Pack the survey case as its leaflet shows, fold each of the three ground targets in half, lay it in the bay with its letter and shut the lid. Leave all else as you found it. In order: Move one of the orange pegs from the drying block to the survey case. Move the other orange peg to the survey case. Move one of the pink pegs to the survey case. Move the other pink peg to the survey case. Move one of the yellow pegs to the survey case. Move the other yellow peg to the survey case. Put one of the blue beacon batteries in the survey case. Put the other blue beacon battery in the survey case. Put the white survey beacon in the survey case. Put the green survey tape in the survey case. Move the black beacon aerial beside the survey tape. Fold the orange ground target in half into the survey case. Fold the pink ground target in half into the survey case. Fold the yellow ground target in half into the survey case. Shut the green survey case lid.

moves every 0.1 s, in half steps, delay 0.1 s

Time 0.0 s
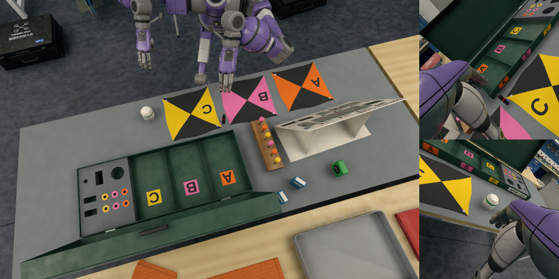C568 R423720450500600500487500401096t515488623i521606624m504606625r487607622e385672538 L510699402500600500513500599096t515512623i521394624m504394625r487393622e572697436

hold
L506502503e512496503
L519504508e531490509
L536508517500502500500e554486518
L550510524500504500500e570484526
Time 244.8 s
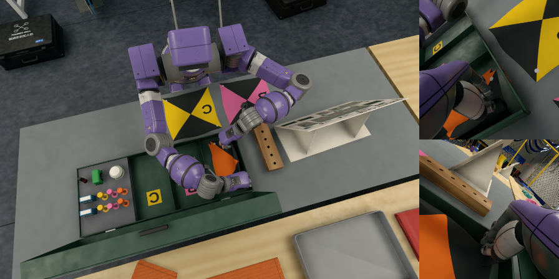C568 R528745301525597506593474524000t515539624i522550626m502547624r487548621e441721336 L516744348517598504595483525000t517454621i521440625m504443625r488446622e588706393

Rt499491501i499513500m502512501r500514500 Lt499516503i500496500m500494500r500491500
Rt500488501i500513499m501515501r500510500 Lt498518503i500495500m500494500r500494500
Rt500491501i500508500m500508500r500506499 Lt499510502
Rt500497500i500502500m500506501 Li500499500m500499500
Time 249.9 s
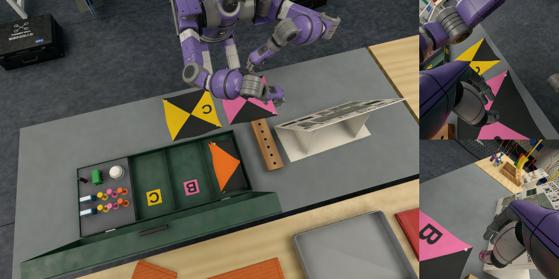C568 R561719383510599503596489526020t515529624i521564625m504564625r487564621e480705410 L549718430507600502596493527019t515470624i521436625m504436625r488436622e629695468

hold
hold
hold
hold
R492510501500502502500t500495500i500505500m500506500r500506500 L496510501500502502500t500505500i500495500m500495500r500494500
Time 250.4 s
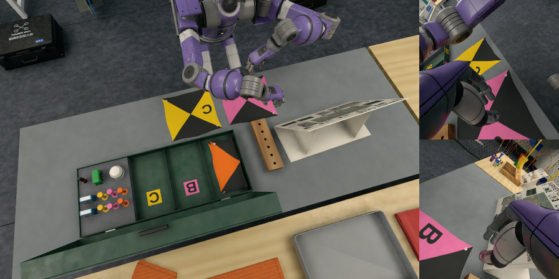C568 R561719383510599503596489526020t515529624i521564625m504564625r487564621e480705410 L549718430507600502596493527019t515470624i521436625m504436625r488436622e629695468

R483520504499502504500t500489500i500511500m500511500r500511500 L490522503t500511500i500489500m500489500r500489500
R473534506499504506500t500484500i500516500m500515500r501512501 L479538503499504504500t500516500i500485500m500485500r500486500
R465544507499506506500t500485500i500515500m500515500r500513501 L473550504499506506500t500516500i500485500m500485500r500485500
R460552509499506508500r500511500 L471556506499506508500
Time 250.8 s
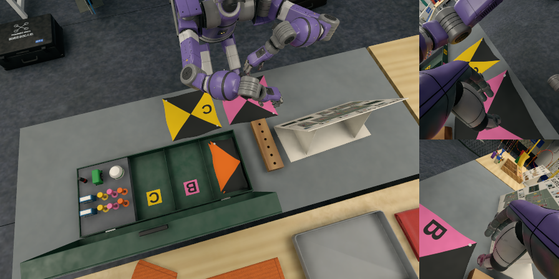C568 R557724384507600502597492524046t515517624i521578625m504577625r488576622e474710410 L546724430505600501597495524045t515483625i521423625m504423625r488423622e628700467

R462554509499506508500 L471558508499506508500
R467556507499506508500m500501500 L475556507497506506500
R471560506499506506500 L479558505497506504500
R481562503 L484560502499504504500e499528504
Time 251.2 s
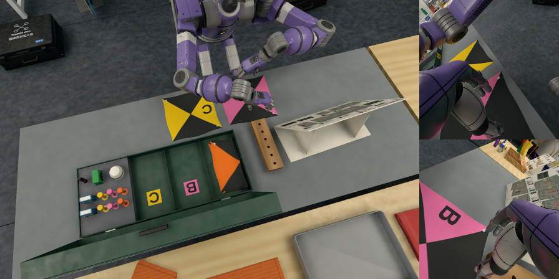C568 R549736386502600500598498519059t515510624i521584625m504584625r487585622e466717412 L540736432500600500598500520060t515491624i521416625m504416625r488415622e627708467

R492564501500500502500 L490560503
R498554502500500502500 L498550502
R500536502 L500532502
R500518502 L500516502
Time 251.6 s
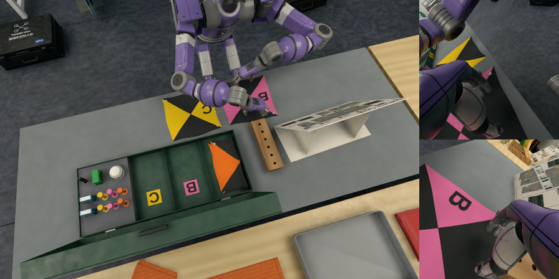C568 R547747386501600500598499518059t515509624i521584625m504584625r487585622e464723414 L538747432499600500598501519060t515491624i521416625m504416625r488415622e627712468

hold
R500500500
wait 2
R500502500 L502502500
L502504500
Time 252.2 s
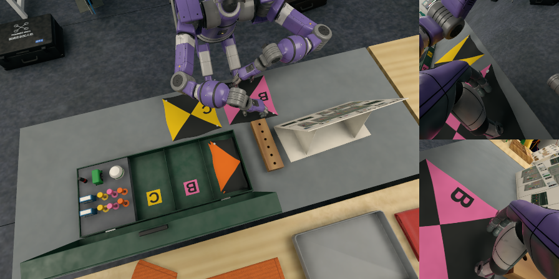C568 R547749386501600500598499518059t515509624i521584625m504584625r487585622e463724414 L538749432499600500598501519060t515491624i521416625m504416625r488415622e627713468

R500506500 L500508500
R500508500 L500510500
R500510500 L500512500
R500508498 L500510500
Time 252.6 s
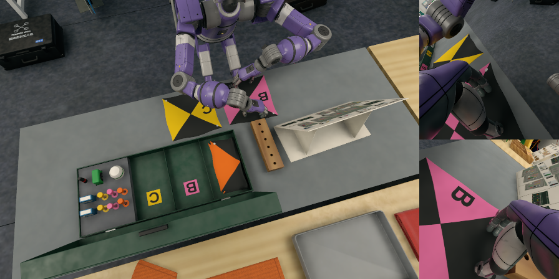C568 R547750386501600500598499518059t515509624i521584625m504584625r487585622e463724414 L538751432499600500598501519060t515491624i521416625m504416625r488415622e627714469

R500508500 L500506500
L500508500
Lt501500500
hold
Lt501499500
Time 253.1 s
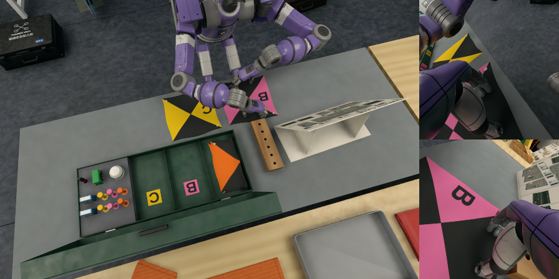C568 R547751386501600500598499518060t515509624i521584625m504584625r487585622e463725414 L538751432499600500598501519060t515491624i521416625m504416625r488415622e627714469

Rt501500500
Li501499500m500499500
hold
Rt501504500i500497500m500498500r500497500 Lt501496500i500503500m500502500r500503500
R500508498t500506500i500495500m500495500r500495500 Lt501494500i500505500m500504500r500505500
Ri500495500r500495500 Lm500505500r500505500
Ri500495500m500495500r500495500 Lt500499500i500505500r500505500
Rt500501500i500495500m500495500r500495500 Li500505500m500505500r500504500
Li500505500m500505500r500503500
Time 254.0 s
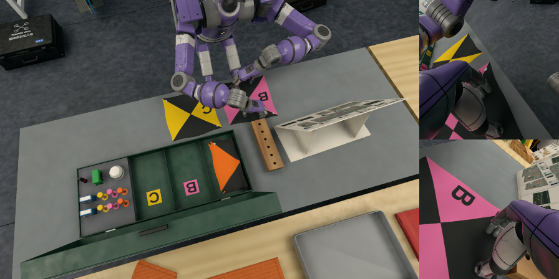C568 R547751386501600500598499519056t515509624i521578625m504582625r487579622e464725414 L538751432499600500598501519058t514491624i521418625m504420625r488422622e627714469

Rm500495500 Lt501493500i500504500m500501500
Rm500495500 Lt502478498i500511499m500504499r500501500
Lt503465493i500519497m500508498r500501500
Rt500509500i500496500m500498500r500497500 Lt503461491i500521496m500510498r500502500
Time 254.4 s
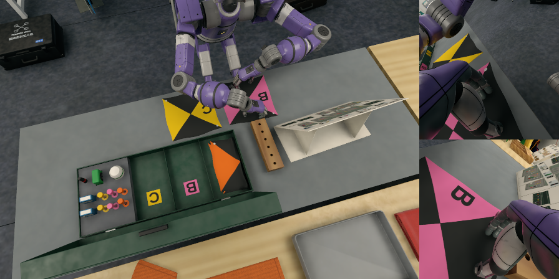C568 R548751386501600500598499519055t515508624i521575625m504580625r487576622e464725414 L538751432499600500598501519036t515477623i521426625m504426624r488424622e627714469

Rt501524498i500489498m500494499 Lt503471491i499519496m500511498r500507500
Rt502537493i500482496m500490498r500497500 Lt501493499i500511499m500508500r500510500
Rt503538490i499482495m500487497r500497500 Lt499507504i500502501r500510500
Rt502527492i499487497m500489498r500493500 Lt499511506i500499502m500505501r500509500
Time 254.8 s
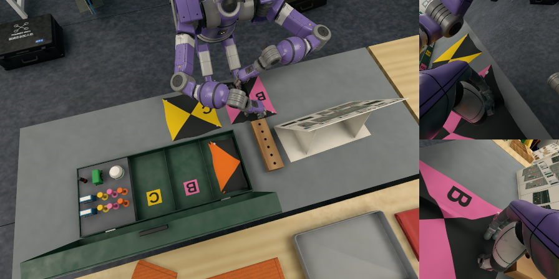C568 R547751386501600500598499518010t517540619i521558622m504572623r487572622e464725414 L538751432499600500598501519002t517455618i521441623m504434623r488434622e627714469

Rt500502500i500496500m500492500r500491500 Lt499510505i500498502r500506500
R498504500t499495503i500498501m500495501r500491500 Lt499507503r500505500
Ri500498501m500498501r500493500 Lm500505500
Rt499494503m500498501r500494500 Lt499505502r500503500
